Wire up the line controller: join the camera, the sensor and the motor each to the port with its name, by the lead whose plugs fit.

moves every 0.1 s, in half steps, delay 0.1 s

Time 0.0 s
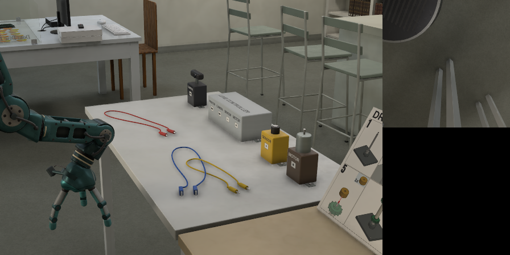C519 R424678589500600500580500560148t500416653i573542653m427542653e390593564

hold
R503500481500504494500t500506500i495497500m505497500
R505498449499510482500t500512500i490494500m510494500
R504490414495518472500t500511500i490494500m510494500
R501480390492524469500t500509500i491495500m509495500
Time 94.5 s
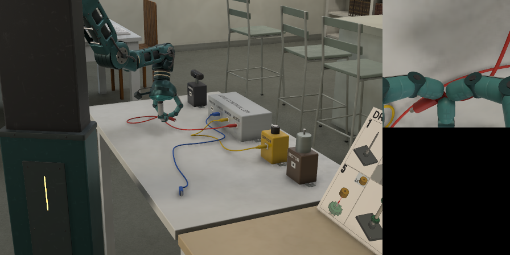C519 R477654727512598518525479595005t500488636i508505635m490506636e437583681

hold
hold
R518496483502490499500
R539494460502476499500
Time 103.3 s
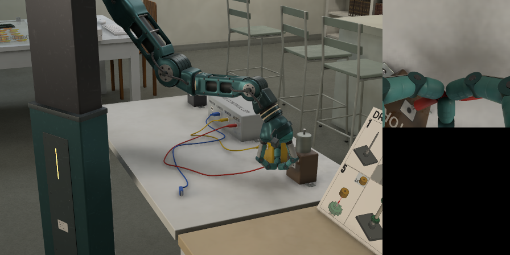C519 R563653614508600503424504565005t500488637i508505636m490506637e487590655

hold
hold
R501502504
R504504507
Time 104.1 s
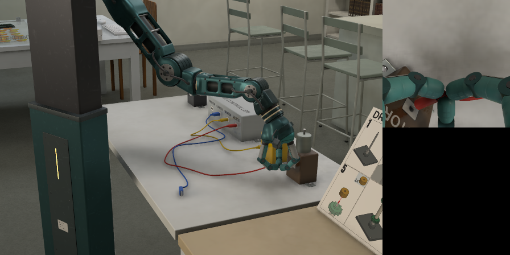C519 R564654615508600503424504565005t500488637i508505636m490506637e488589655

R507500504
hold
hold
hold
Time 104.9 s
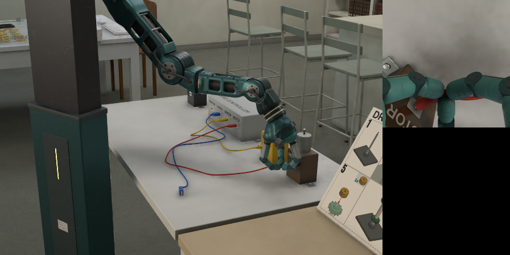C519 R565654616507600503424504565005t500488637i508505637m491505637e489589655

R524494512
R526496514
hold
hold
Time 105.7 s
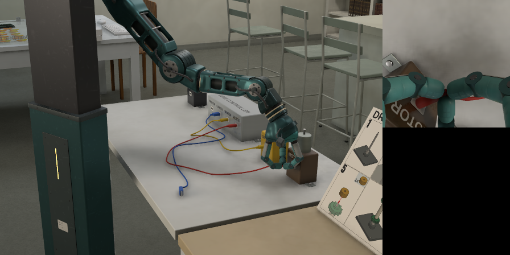C519 R566654616508600503424504565005t500488637i509505637m491505637e490588656

R498498501t500501499
Rt500499499i501501500m499501499
Rt500496499i505503500m496502499
Rt500494500i507504500m494503499
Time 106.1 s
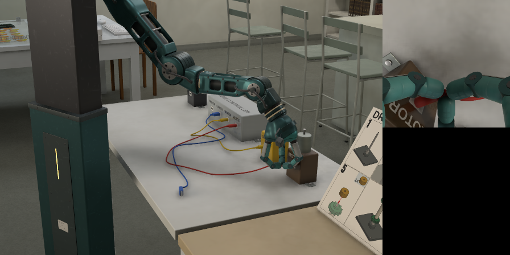C519 R566653616508600503424504565008t500487636i510506636m489506636e489589656

R500500500t500494500i507504500
hold
Ri502501500
hold
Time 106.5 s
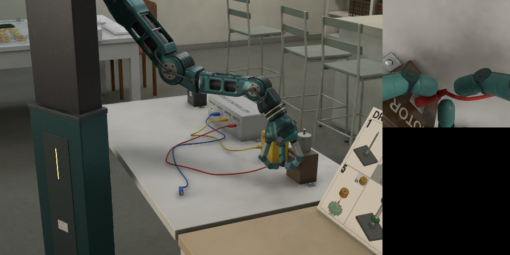C519 R566653616508600503424504565020t500481636i516509636m484509636e489589656

R498498501
R496490499
R491480498m499500500
R486462495
R484444494t500498500i502501500m498501500
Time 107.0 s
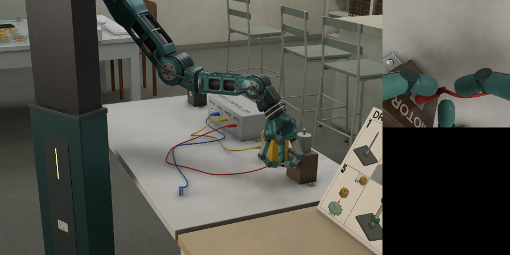C519 R565651616508600503424504565021t500481636i516509636m484509636e487590656

R475432492
R468432490
R476458494
R491482496
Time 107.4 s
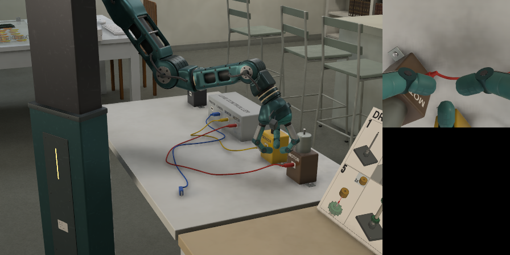C519 R560637614509600503424505565025t500479637i518510636m483510636e484593656

hold
hold
hold
Rt500493507i507504507m493504507
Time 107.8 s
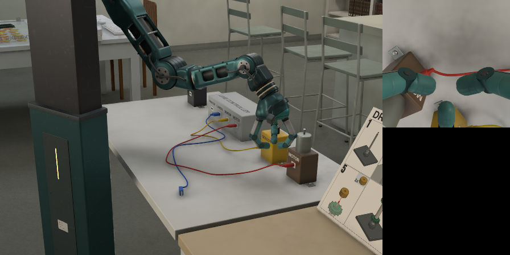C519 R559637614508600503424504565025t500479637i518510636m482510636e484592655

Rt500477515i523513516m476514516
Rt500455517i539523517m460523517
Rt500448509i546527509m454527509
Rt500464502i532518502m469518502
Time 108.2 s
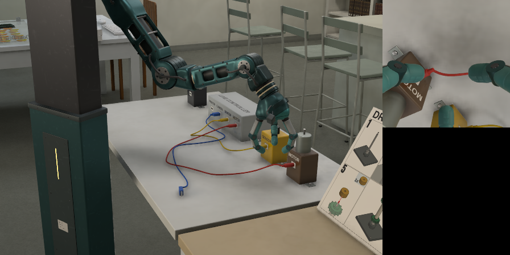C519 R559636614508600503424504565090t500446654i546527654m454527654e484592655

Rt500479497i519511497m481511497
hold
Rm496502499
Rt500498500
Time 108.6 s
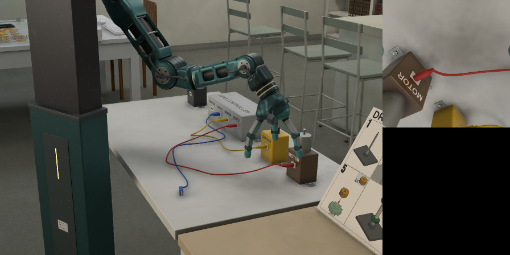C519 R559636614508600503424504565148t500417652i572541653m428542652e484592655

hold
R498500501500502500500t500505500i498499500m502499500
R487502497501514496500t500510500i493496500m507496500
R474504495504530491500t500512500i490494500m510494500
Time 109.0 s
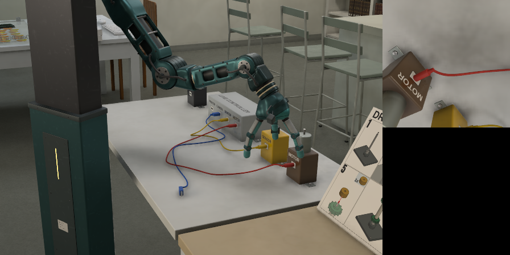C519 R559636614508600503425504566148t500419653i571541653m428541653e483593656

R459506493505548488500t500510500i490494500m510494500
R450504491506558484500t500507500i490494500m510495500
R444506490507564481500t500505500i490494500m510494500
R444506490507564481500t500504500i490494500m510494500
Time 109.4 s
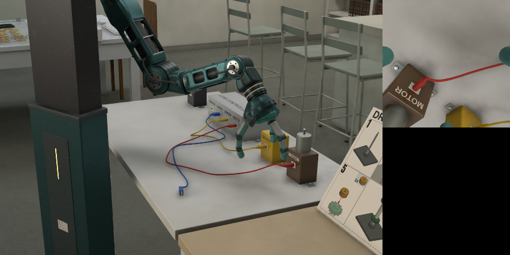C519 R550637612520598502453507588120t500431653i558534653m441534653e474600660

R444508490507564481500t500506500i490494500m510494500
R445508488505564480500t500507500i490494500m510494500
R445510488505564480500t500508500i490494500m510494500
R447510487504564478500t500508500i490494500m510494500
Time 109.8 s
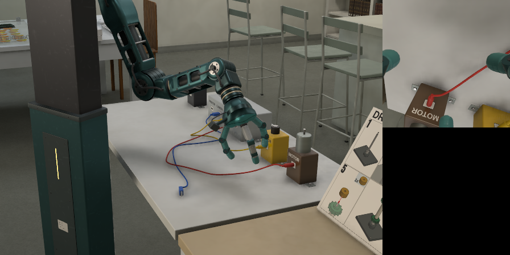C519 R539639609533594494499507600096t500438653i546527653m453527653e464605665

R447510487504564478500t500509500i490494500m510494500
R447510489503564479500t500509500i490494500m510494500
R445510490503564481500t500508500i489494500m511494500
R445510490503564479500t500511500i489494500m511494500
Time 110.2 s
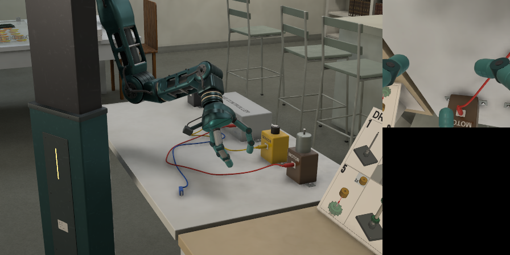C519 R528641607542588479544500590071t500449653i535520653m465520653e457608670

R444508490502564477500t500512500i489494500m511494500
R442508491502564477500t500512500i489494500m511494500
R444506492500564477500t500513500i495497500m505497500
R447504494500564477500t500513500i495497500m505497500
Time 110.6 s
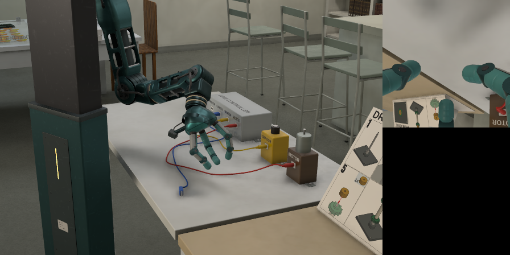C519 R516642604542582461579489561043t500463653i522513653m477513653e451610673

R447508496498564478500t500513500m504498500
R447510494498564478500t500502499i495497498m505497498
R448514493496564478500t500504497i491495496m509495496
R450516493497564480500t500501500i499500500m501499500
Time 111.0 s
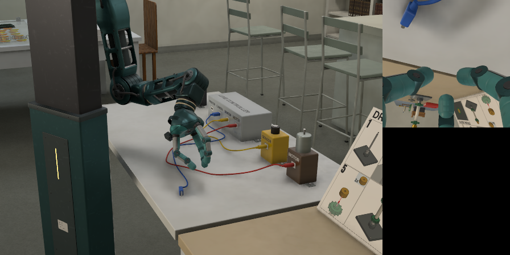C519 R505643603535575444594476526029t500475653i519511653m481511653e448610675

R455520494493562483500t500506499i497498499m504498499
R461524492492558488500t500509498i494496497m507496497
R473534493494540493500t500511496i489494494m511494494
R484538496497520497500t500499502i505503502m495503502
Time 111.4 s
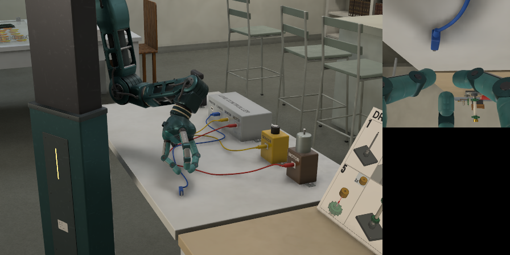C519 R495647601515569429592464485017t500480651i513508650m487508651e448610675

R491526498t500495503
hold
R500502500
hold
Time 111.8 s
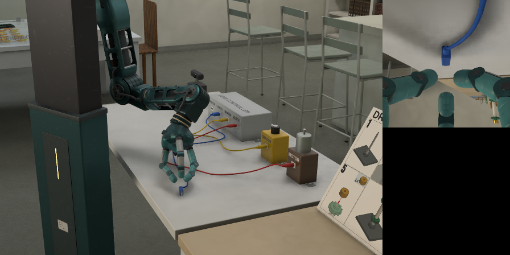C519 R493653600510568427590463477023t500479652i517510652m483510652e448610675

R502502499
R503516495502502499500
R504532491
R502538493
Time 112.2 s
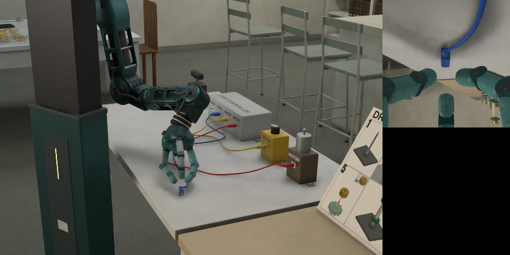C519 R493655599509568428590463476025t500479652i518511652m482510652e449610674

R501532498
R501520502
hold
Rt500498501
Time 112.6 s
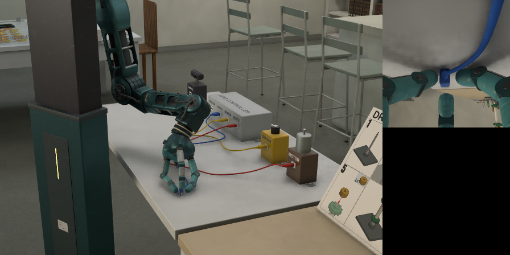C519 R493660599509568427590463476024t500481652i518510652m482510652e450610674

R501508502502500501500t500500501i499499500m502499500
Rt500503501i494496500m504498500
R501506502i492495500
Rt500503501i497498501m504497500
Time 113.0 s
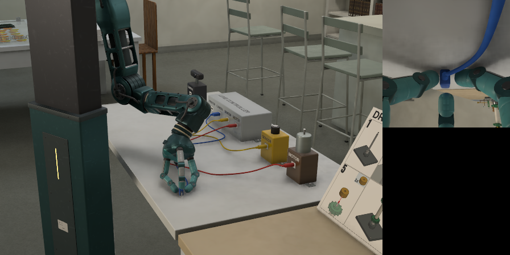C519 R493660599508568427590463476018t500484652i515509652m484509652e450610673

R500500500t500503501i496498500m504497500
R500494500t500498501i501500500m504497500
R500486500t500506497i488493494m509495495
R502470499t500514492i480488487m517490489
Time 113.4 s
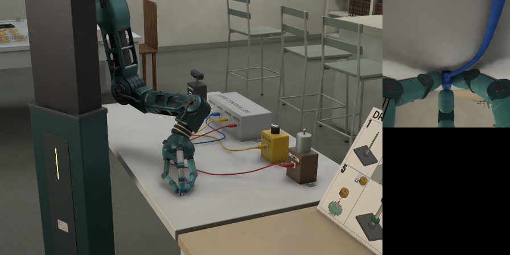C519 R493660599509569428590463476012t500485653i513507653m489506653e450610674

R502454499t500510494i487492492m509495493
R504452499t500510495m504497497
R503460497t500511494i486492491m505497497
R501476498t500513493i483490489m507495495
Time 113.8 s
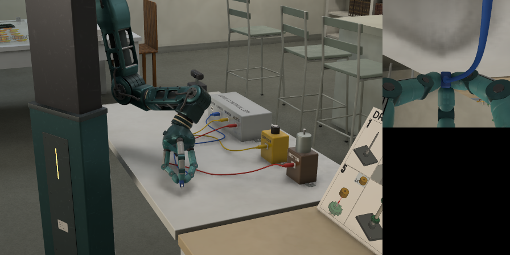C519 R493651599509569428590463476006t500486652i511506652m494504649e450610673

Rt500514493i483489489m508495495
R500500500i483489489
Ri483489488
R503498503499500498500i483489489m507495496
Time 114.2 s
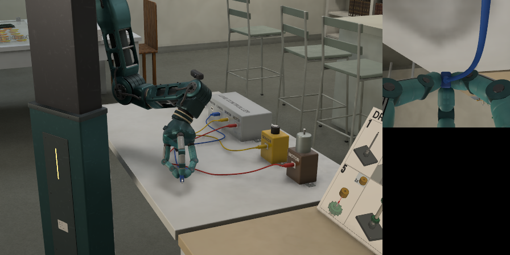C519 R494649599509569428590463476005t500487651i510506652m494503649e450610673

R513486524497492490500i483489489m506496496
R527472553495484483500i484489489
R541466582498476476500i484488489
R550466602502472470500t500514492i483488488m506495496
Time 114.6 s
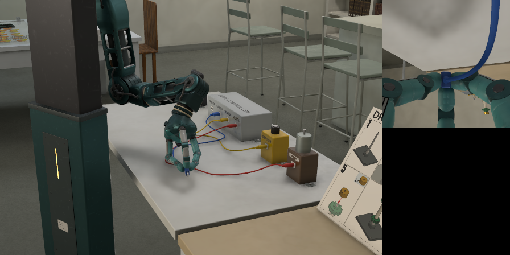C519 R499644608523566428587453485005t500487651i510506652m494503649e444611678

R549474613511470470500t500516491i481486486m508494495
R544482617517468473500t500518490i479485484m510493493
R534492619523468477500t500519489i477484482m511492492
R526498621526468481500i478484482m511492492
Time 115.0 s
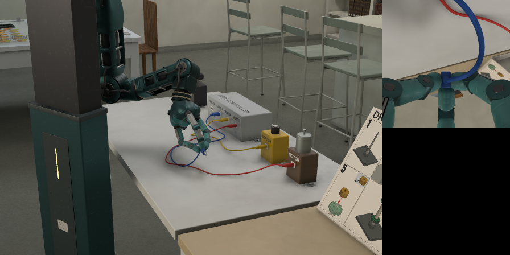C519 R509640633550565443578438498004t500487651i510506652m494503649e434611683

R516504622529470484500i478484483m510493493
R508506620531470485500i478484483m510493493
R501506618532470489500i478484482m510493493
R497504619533470491500i478483482m510493493
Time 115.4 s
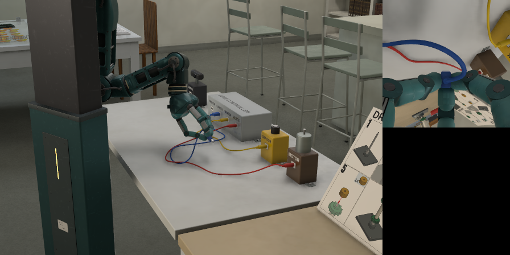C519 R512641659566568469572431500004t500487651i510506652m495503649e425610683

R493502622532472496500t501519488i478483482m509493493
R488500623532474496500i478483482m509493493
R484498624531474498500t501519488i478483482m509493494
R482496625529472499500t501520488i477482481m510492493
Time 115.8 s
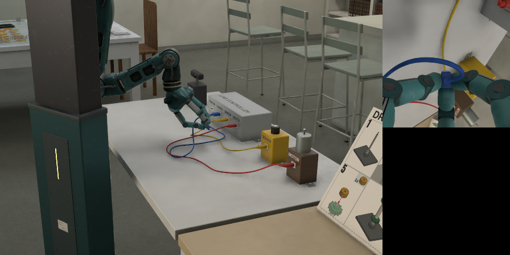C519 R510641681571570493570429498004t500487651i510506652m495503648e420610681

R478496626527472499500t501520487i477481480m511492493
R476498625527474499500t501521487i476481480m510492493
R476498625527476499500t501520487i477481480m510492493
R474498627525476500500t501520488i477481480m509493493
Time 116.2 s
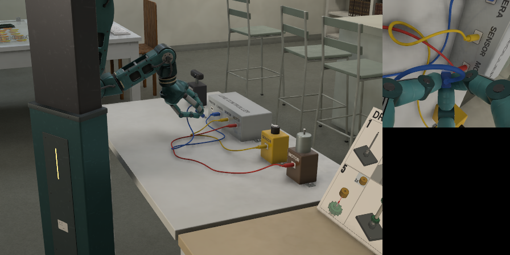C519 R505640708571568519570428497004t500488651i510506652m495503649e418609675

R475498629524478498500t501520488i477481481m509493494
R475500629525478493500t501520488i477481481m509493494
R474500625527480491500t501520488i477481481m508493495
R472498619528480490500t501520488i477481481m508493495
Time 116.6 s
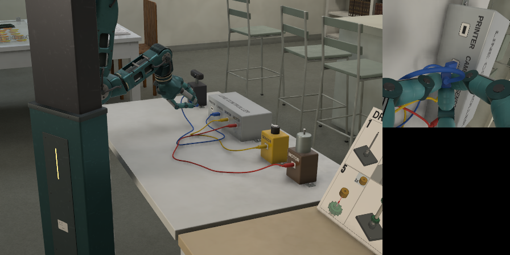C519 R499639738569559542567426495004t500488651i510506652m495503649e425610670

R470496620530482488500t501520488i478481481m508494495
R470500620531482485500t501519488i478481481m507494495
R468506618532484481500t500518490i476486483m516491487
R469512614534484479500
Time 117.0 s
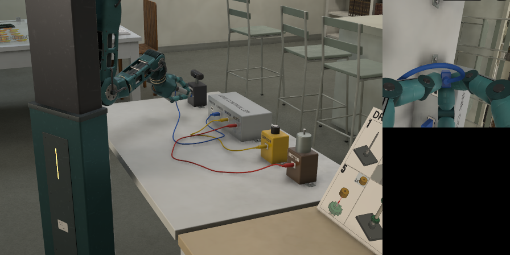C519 R493639763568541561560421486004t500487651i510506652m495503649e430610670

R470520612533484477500
R472532605531484475500
R476538596526484474500
R481542584520484476500
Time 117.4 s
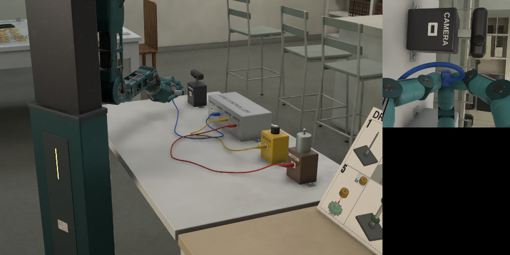C519 R487644785566514574547416474003t500487651i510506652m496502648e435611677

R497542559514488482500
R514538536
R517524516501498498500
Rt500516492i478487486m512493491
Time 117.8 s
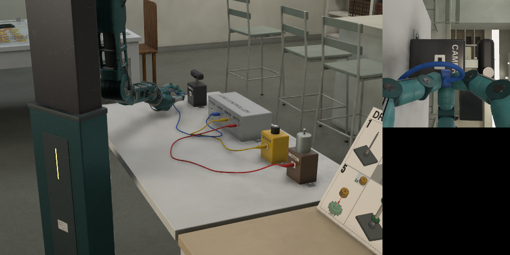C519 R488650795563504578541414471003t500487651i510506652m496502648e438611685

Rt500512494i483490489m508495494
hold
R500502500i483490490m507496495
R499506513500506500500t500512494
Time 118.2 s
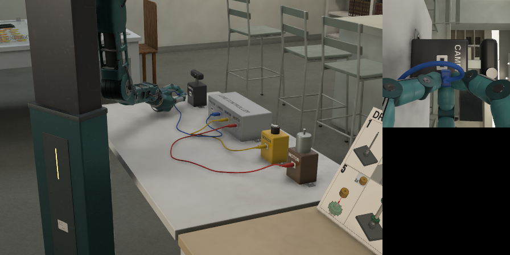C519 R488651794562504578542414471003t500487651i510506652m496502648e439611686

R499508527501510498500
R501508533503514497500
R503508526501514498500i484491490m507496496
R505504517m506496496
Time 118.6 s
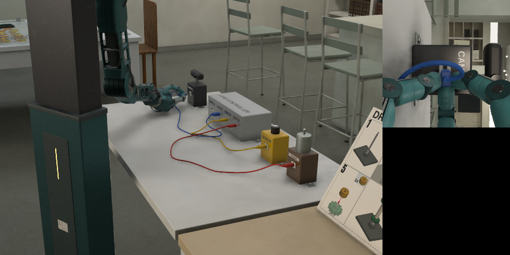C519 R489652799568502573538413467004t500487652i510506652m496502648e440611691

R506502509t500511495
Ri485491491
Rt500512494i484491490
Rt500511495i485491491m505497497
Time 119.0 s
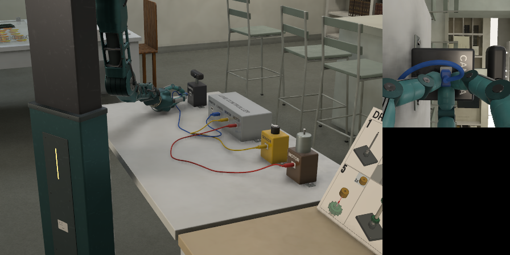C519 R490653801570502572537413466004t500487652i510506652m496502648e441610695

Ri486492492
R502500499t500510495
R504498501502502499500
R507498502i487492492m504498497
R507498504t500510496m504498498
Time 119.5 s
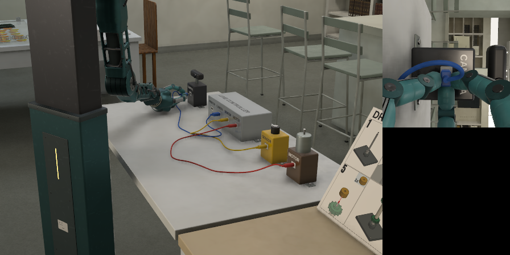C519 R490652801570502571537413466004t500487652i511506652m496502648e441610695

R509500502t500509496i487493493
R509500502
R511498503
Rt500510495i486492492
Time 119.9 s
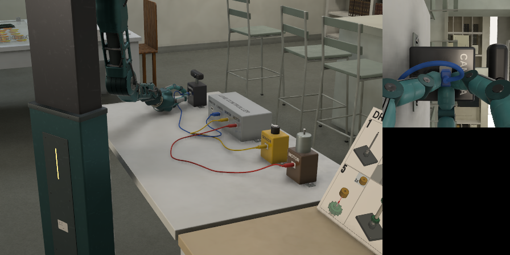C519 R491652801570501571536414466004t500487652i511506652m496502648e441610696

Rt500511495i485492492m505497497
R505498505500500500500t500512494i484491491m506496496
hold
R505498503i485491491
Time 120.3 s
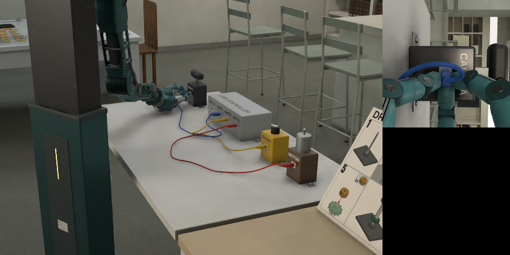C519 R492652801570501571537413466003t500487652i511506653m496502648e441610696

Rt500511495m505497497
R509500504
R512500507t500513494i483490490m507496495
R515498508t500520489i474485482m516491488
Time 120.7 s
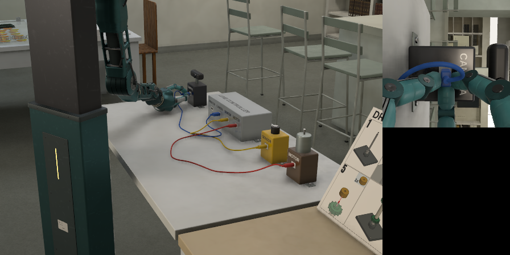C519 R492652801570501571537413466003t500487652i511506652m496502648e441610696

R519496509t500525485i469482476m521488483
R522496513i469482475m521488483
R525496514
R520496513
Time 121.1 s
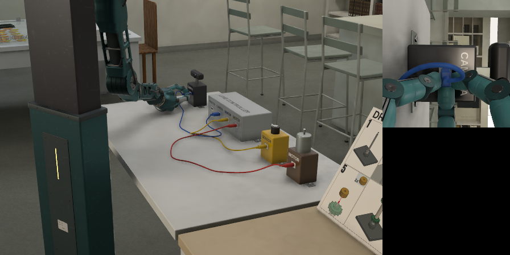C519 R493652802570502572537413466002t500487652i510506652m497502648e442610697

hold
hold
R509496510
R502494508
